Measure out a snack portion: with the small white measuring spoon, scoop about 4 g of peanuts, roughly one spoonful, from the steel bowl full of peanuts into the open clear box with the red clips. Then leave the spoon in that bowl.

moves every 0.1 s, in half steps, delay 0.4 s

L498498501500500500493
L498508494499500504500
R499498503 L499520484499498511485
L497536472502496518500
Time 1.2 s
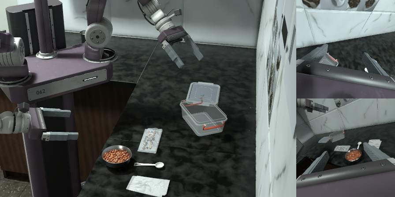C530 R439706568589528537534515407110e377626561 L544677634556559443432494427110e461591674

L495550458504494524492
L489564447506490530500
L484572440508488531493
L479574435510486530500
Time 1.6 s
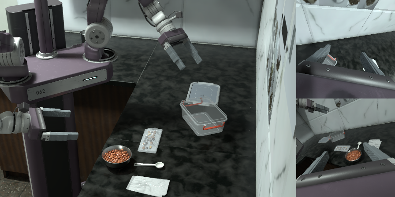C530 R439706568589528537534515407110e377626561 L543681630552564444434489426095e464591673

L472574435511486528493
L467572437514486523500
L462570441514484518492
L465556452513486513500
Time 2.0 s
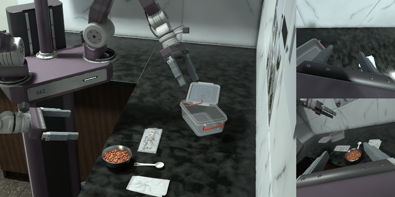C530 R439706568589528537534515407110e377626561 L541696617541577452444480420080e475595665

L475536470508492506500
L484520482505494503500
L485516486505496503500
L483518487505496503500
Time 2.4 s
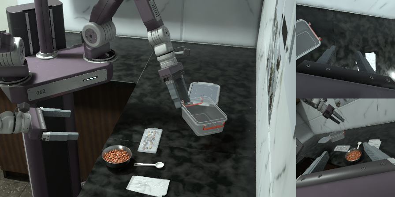C530 R439706568589528537534515407110e377626561 L534711605534587464456481412065e481600652

L484520484503494503500
L486520482503494501493
L472534471508492499500
L455548458511486496485
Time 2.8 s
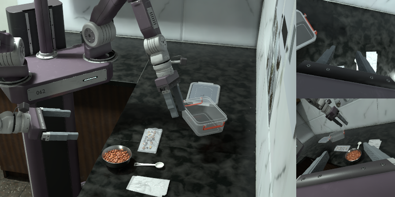C530 R439706568589528537534515407110e377626561 L530716601534589470460484410065e481603647

L441556450513482494500
L437554449511482490500
L433550455508484487500
L429546458505486482500
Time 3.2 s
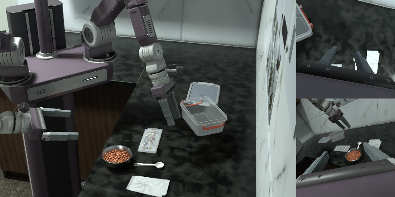C530 R439706568589528537534515407110e377626561 L524723594535591478466490406050e480608637

L431540464500488481500
L438532470498488482500
L451524478497492484500
L463516485496496487500
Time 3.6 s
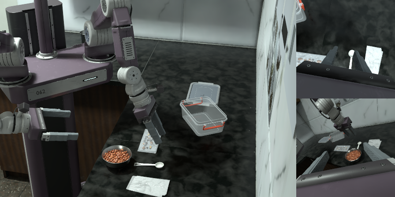C530 R439706568589528537534515407110e377626561 L510735584546588489478500402050e470618620

L479508492
hold
L501500502500500500500
hold
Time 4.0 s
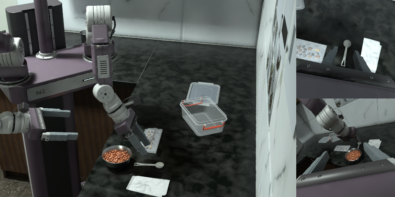C530 R438706568589528537534515407110e377626561 L499741578557581491484500401050e458627612

hold
hold
hold
L499498504
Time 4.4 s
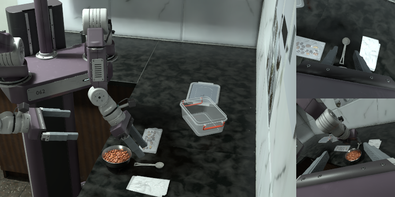C530 R438706568589528537534515407110e377626561 L498741578558581491484500401050e457628611

L500498506
hold
L501498504
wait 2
L503514501500500500495
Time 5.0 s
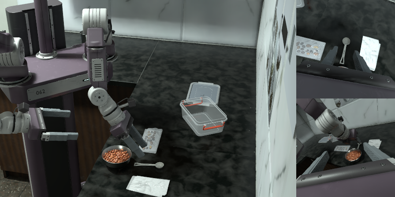C530 R438706568589528537534515407110e377626561 L498741578558581491484500401050e457628611

L505530503
L507542502
L507548502498500501495
L506542500
L505530503500500500495
L503522503
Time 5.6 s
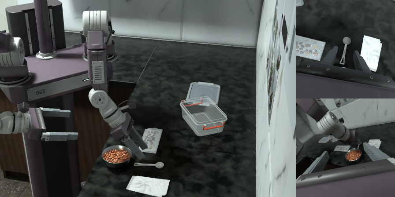C530 R438706568589528537534515407110e377626561 L499745578558581491484501401045e457633609

L503518503498500501495
L503514501498500501500
L501508502
L501504502
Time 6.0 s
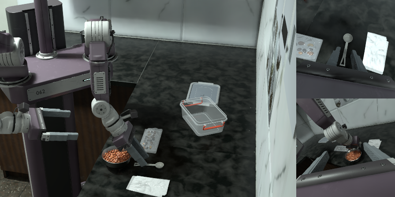C530 R438706568589528537534515407110e377626561 L500754578558581491485501401035e458639606

L501506502
hold
L501506502501500502495
hold
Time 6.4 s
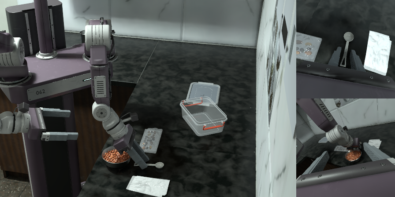C530 R438706568589528537534515407110e377626561 L501756578558581491485500401030e459641606

hold
L501506502500500500495
hold
L501506504501500502495
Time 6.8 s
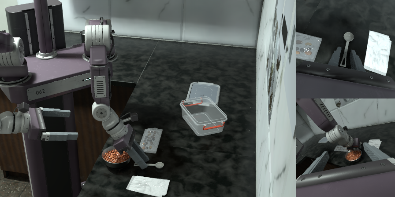C530 R438706568589528537534515407110e377626561 L500756578558581491485500401026e459641606

hold
L501506504501500502495
hold
L503506503500500500496
